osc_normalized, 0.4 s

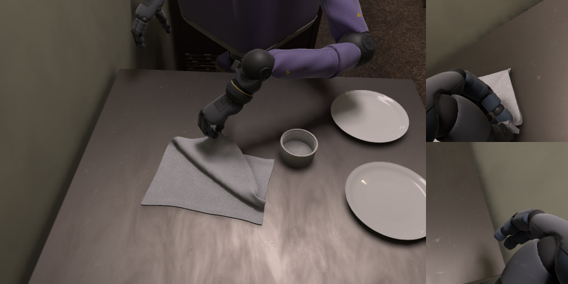R 411 30 1019, 0 2 -100, 100 1 0, 83, tips 17 -11 104, 26 92 107, 7 92 107. L 477 387 947, 1 -1 -100, -97 23 -1, 0, tips 18 -31 106, 26 -46 107, 7 -46 107. Camera 853 860 1596, -40 -52 -75, -77 64 -3

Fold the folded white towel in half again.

[0.000, 0.000, 0.000, 0.000, 0.000, 0.000, -1.00, 0.000, 0.000, 0.000, 0.000, 0.000, 0.000, 0.000, 0.000, 0.000, 0.270, 0.108, 0.248, -0.003, -0.050, 0.266, 1.00, 0.000, 0.000, 0.000, 0.000, 0.000, 0.000, 0.000, 0.000, 0.000]
